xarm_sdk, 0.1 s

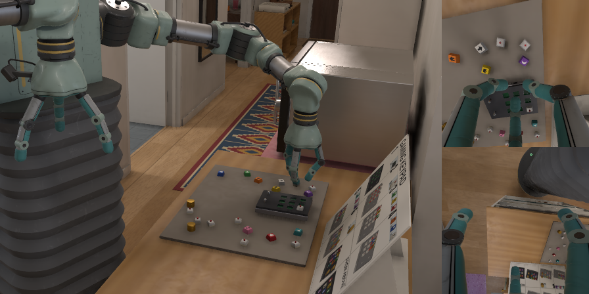R 353 -143 320, 0 0 -100, 0 100 0, 142, tips 0 -82 147, 71 41 147, -71 41 147. L 461 481 76, 0 0 -100, 72 70 0, 28, tips 0 22 147, 19 -11 147, -19 -11 147. Base. Camera 1136 -648 690, -59 71 -38, 76 65 4
right.set_servo_cartesian([352.5, -143.5, 319.9, -179.9, -0.1, -180.0])
right.set_gripper_position(850)
right.move_thumb(0.0, -81.8, 146.7)
right.move_index(70.7, 40.7, 146.7)
right.move_middle(-70.8, 40.7, 146.7)
left.set_servo_cartesian([460.9, 481.0, 76.5, 179.9, 0.1, 134.0])
left.set_gripper_position(170)
left.move_thumb(0.0, 22.2, 146.6)
left.move_index(19.2, -11.3, 146.5)
left.move_middle(-19.2, -11.1, 146.7)
base.move(0.0, 0.0, 0.0)

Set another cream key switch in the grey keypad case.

right.set_servo_cartesian([352.8, -143.5, 319.7, -179.9, -0.1, -180.0])
left.set_servo_cartesian([432.2, 520.9, 71.6, 180.0, 0.1, 136.0])
left.set_gripper_position(174)
left.move_thumb(0.0, 21.6, 146.8)
left.move_index(18.9, -11.1, 146.8)
left.move_middle(-19.6, -11.4, 146.9)
base.move(0.1, 0.2, 0.0)
